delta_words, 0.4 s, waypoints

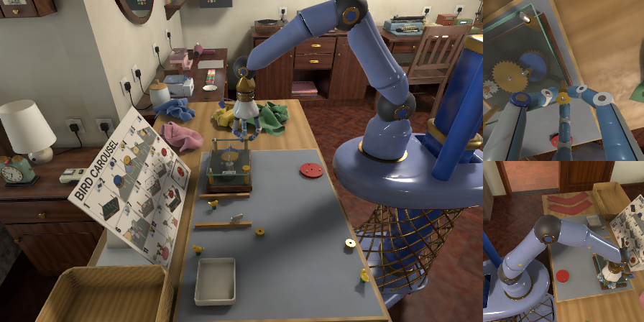R 2 551 915, -1 100 0, 79 1 61, 18, tips 0 -17 146, 15 6 146, -13 10 145. Base. Camera 648, -2 58 81, 100 3 0

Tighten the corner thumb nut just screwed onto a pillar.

R near 1 cw 7 close 18t501519490i473493484m512477488 B500500500
